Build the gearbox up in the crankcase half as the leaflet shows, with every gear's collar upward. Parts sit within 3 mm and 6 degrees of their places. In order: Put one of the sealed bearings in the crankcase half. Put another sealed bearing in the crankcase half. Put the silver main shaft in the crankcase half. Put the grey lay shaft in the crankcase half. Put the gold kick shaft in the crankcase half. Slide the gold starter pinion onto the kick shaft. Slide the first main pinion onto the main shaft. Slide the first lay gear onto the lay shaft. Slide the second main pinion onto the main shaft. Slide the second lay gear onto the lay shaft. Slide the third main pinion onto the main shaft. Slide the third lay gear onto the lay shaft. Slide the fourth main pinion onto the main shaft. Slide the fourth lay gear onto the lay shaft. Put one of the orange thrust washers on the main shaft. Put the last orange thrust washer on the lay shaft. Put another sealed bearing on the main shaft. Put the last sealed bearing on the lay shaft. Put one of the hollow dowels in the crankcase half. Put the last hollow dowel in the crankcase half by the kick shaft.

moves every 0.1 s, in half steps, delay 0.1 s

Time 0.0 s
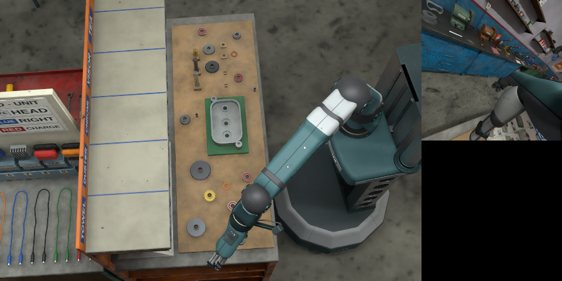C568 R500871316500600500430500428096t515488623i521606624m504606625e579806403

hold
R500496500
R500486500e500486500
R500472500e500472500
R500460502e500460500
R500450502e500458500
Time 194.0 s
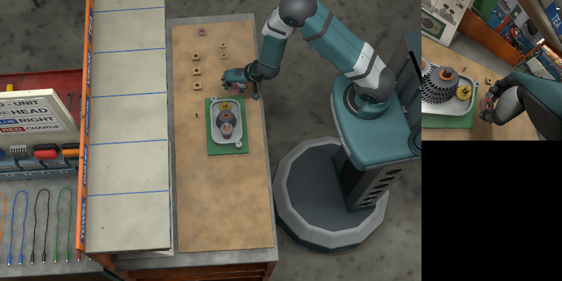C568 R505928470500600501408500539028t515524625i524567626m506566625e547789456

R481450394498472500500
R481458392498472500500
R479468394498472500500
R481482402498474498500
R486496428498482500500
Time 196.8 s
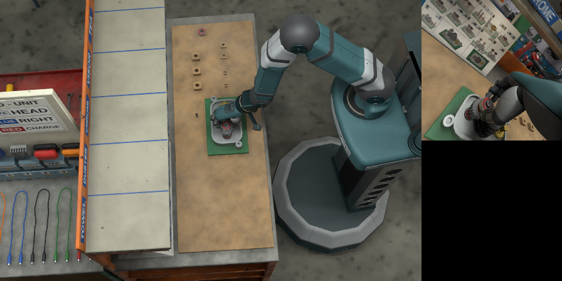C568 R498924435500600500400500507028t515524625i524567626m506566625e545785435

Rt500499500i500501500m500501500
Rt500497500i500503500m500503500
Rt500495500i500505500m500505500
Rt500492499i500511499m500510499
Rt500496500i500507500m500507500
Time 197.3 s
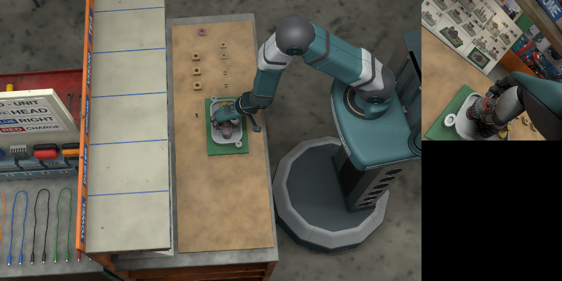C568 R498927435500600500400500507034t515521625i524570626m506570625e543787435

hold
hold
hold
hold
R500478500
R500458502t500498500i500502500m500502500
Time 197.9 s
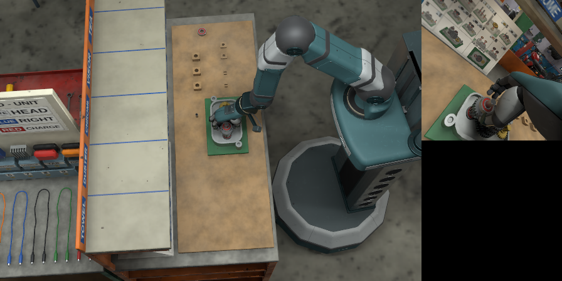C568 R498926435500600500400500507045t515517625i524577626m506577625e543787435

R498444508500502500500
R497446520500504500500
R489468548500512500500
R482496578500520500500
R477518599500524498500
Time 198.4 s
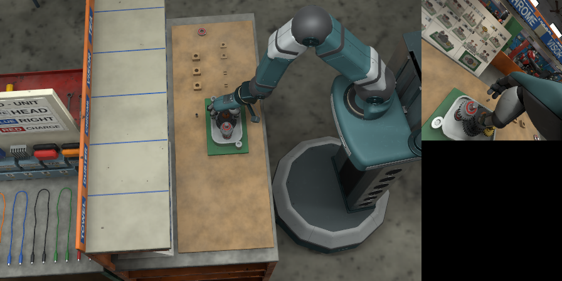C568 R496915441500600500401500513049t515515625i524578626m506578625e552779437

R475526609500524500500
R477528611502524500500
R477528613502524500500
R477528615500522500500
R477528615502522502500
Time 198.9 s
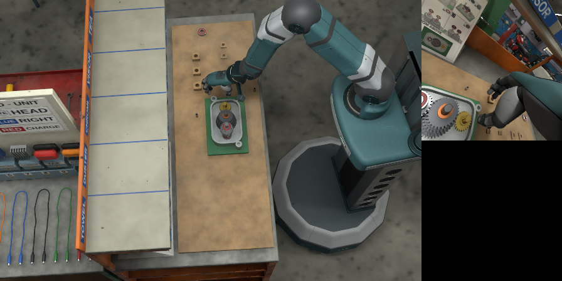C568 R490922468501600499406501534049t515515625i524579626m506579625e548785450

R477528615502520502500
R477526615502520500500
R479526613500518500500
R479528613500518500500
R477528613502516502500
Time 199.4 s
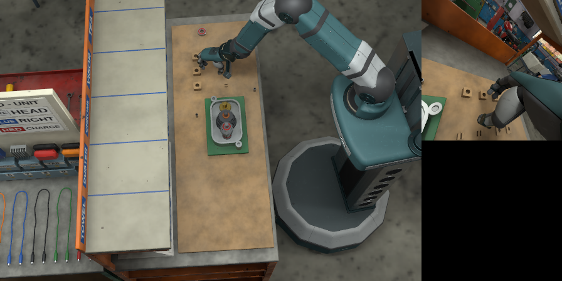C568 R484929496501600499413501550049t515515625i524579626m506579625e545796465

R477526613502516502500
R477526613502514502500
R477528613500514500500
R477528611500514500500
R477526611502512502500
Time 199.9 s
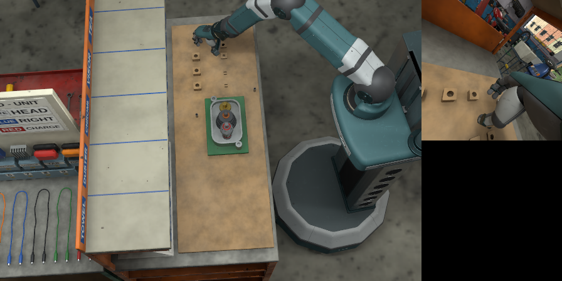C568 R478936525501600499421501561049t515515625i524579626m506579625e544810478

R479526609502512502500
R481526601502510502500
R484524576502508502500
R489520548
R497512522
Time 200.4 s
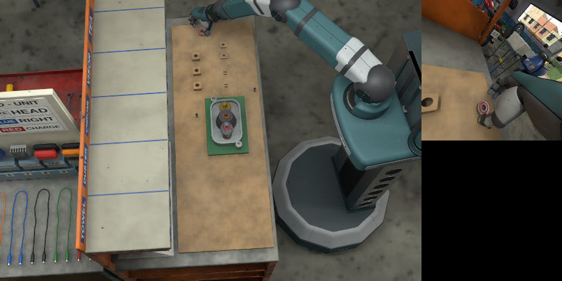C568 R473943548500600500427500568049t515515625i524579626m506579625e544828488

hold
R500500500500500500500
hold
hold
R500514500
R502528500
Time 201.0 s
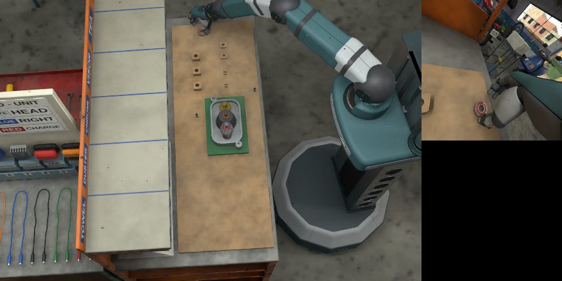C568 R473944550500600500427500568049t515515625i524579626m506579625e544831489

R502534500
R500530500
R500522500
R500514498
hold
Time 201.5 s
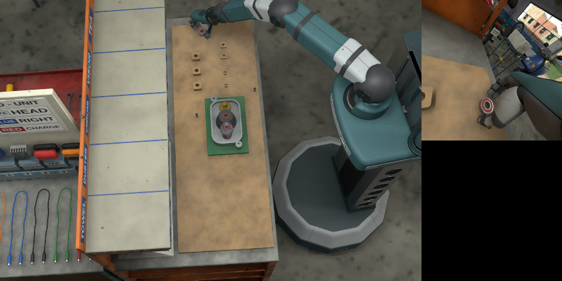C568 R474951550500600500427500568049t515515625i524579626m506579625e544838489

hold
R500504500t501507500i500493500m500494500
Rt501513500i500487500m500488500
Rm500488500
Rt500503499i500497499m500499499
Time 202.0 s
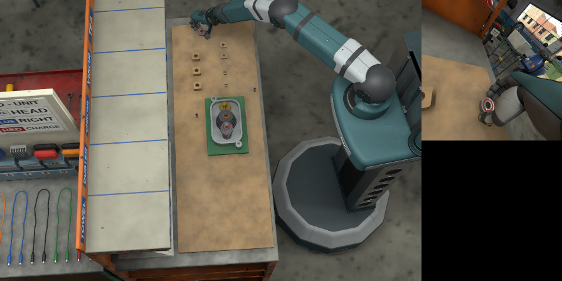C568 R473951550500600500427500568034t515522625i524571626m506571626e544838489

Rt500506499i499497499m500498499
R500500500t501510497i499496498m500496498
R502492498t501511498i499495499
R502474494i500495499
R504456484t500508498
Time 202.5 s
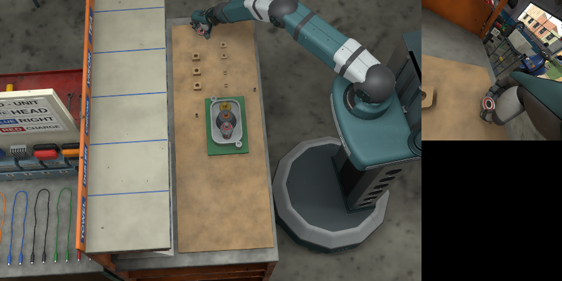C568 R473950550500600500427500568029t515525624i524568625m506569625e544837489

R511452454500496500500t500506499i500496499m500497499
R518458426500492500500
R526466403500490500500t501508498m500496499
R527468393500488500500t501509498
R527470387500488498500t501510498i499496499m500495499
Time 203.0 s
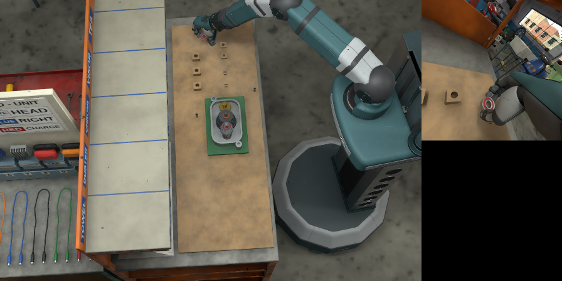C568 R477940533499600501423499564029t515525624i524568625m506569625e544820484

R525472387498486498500i499495499
R525472387498486498500
R525472387498486498500
R527472385498484498500
R527472385500482498500
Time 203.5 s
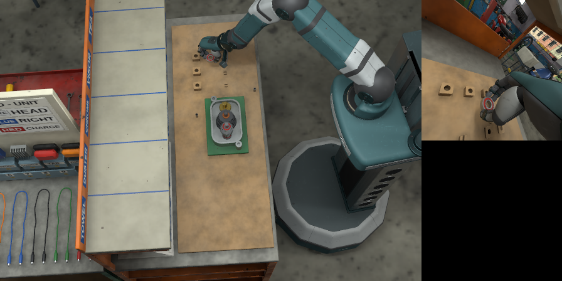C568 R484932505500600500416500554028t515525624i524568625m507569625e544803472

R525472387500482500500
R523470385498482500500
R523472385498480498500
R525472385498478498500
R525472385498478500500
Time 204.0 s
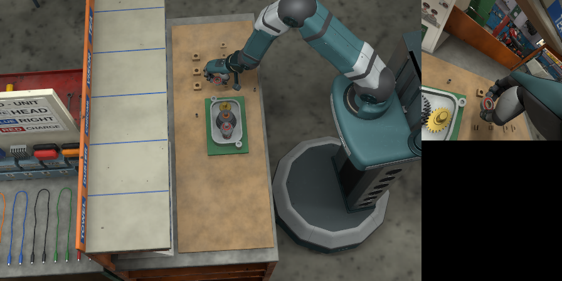C568 R491925477500600501408500539028t515525624i524568625m507569625e546790458

R525472385498478500500
R523478391498476500500
R521484399500478498500
R514496426498484500500
R507506454498490500500
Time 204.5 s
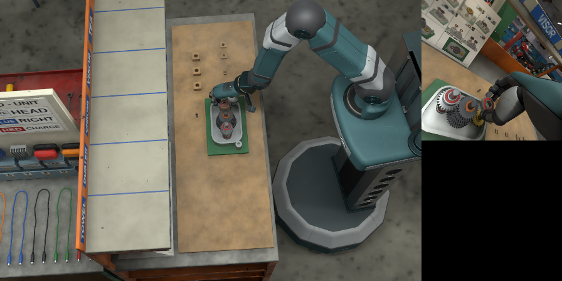C568 R497919451500600501402500521028t515525624i524568625m507569625e549782444

R501508478t501508498i499497499
Rt501506499i499497500m500496498
hold
R500500498
Ri500497499
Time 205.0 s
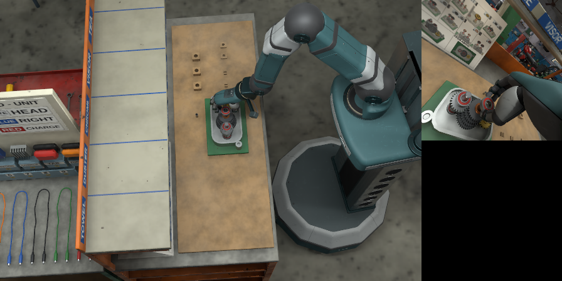C568 R497920447500600500402500518029t516524624i524568626m507568625e549782442

hold
hold
R500506498
R500512498
R500512498
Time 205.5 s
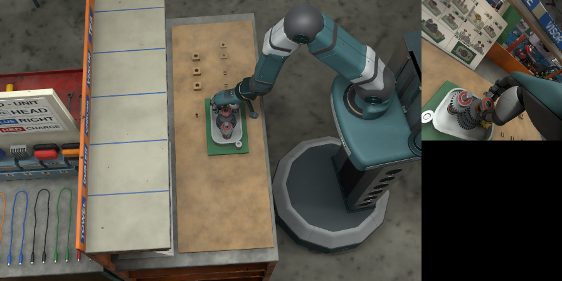C568 R497921447500600500402500518029t516524624i524568625m507568624e548783441

R500510500
R500510500
R500512500
R500508500
hold
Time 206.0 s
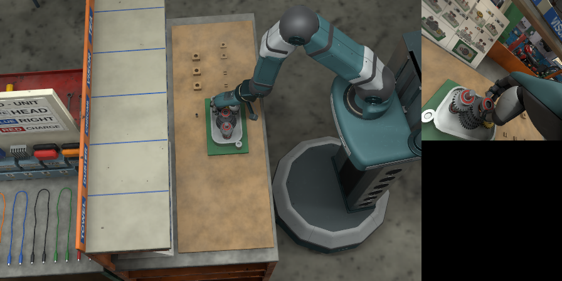C568 R497924447500600500402500518029t516524624i524568625m507568624e546785442

hold
R502508500
R500516500t500505499i500498500m500497499
R500514500t500502500i500499500m500499500
Rt500499500i500501500m500501500
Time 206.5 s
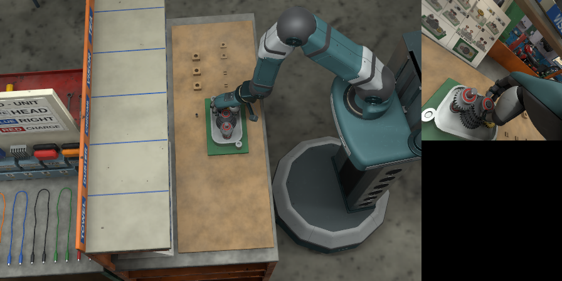C568 R497926447500600500402500518029t516524624i524568625m507568624e544787442

Rt500497500i500503500m500503500
Rt500495500i500505500m500505500
Rt500494500i500507500m500507500
Rm500505501
Rt500498500
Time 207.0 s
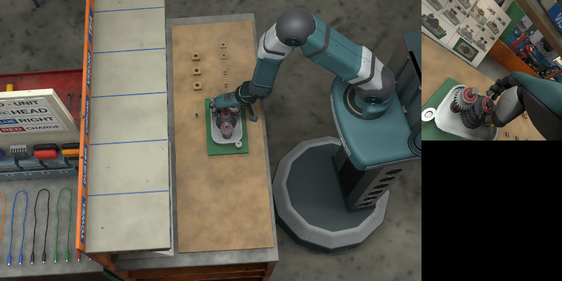C568 R497927447500600500402500518041t515518624i524574625m507575625e544787442

hold
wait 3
R500482500t500506500i500495500m500494500
R502464502
R512458516500504500500t500506500i500495500m500494500
R525468531500508500500t500505500i500495500m500494500
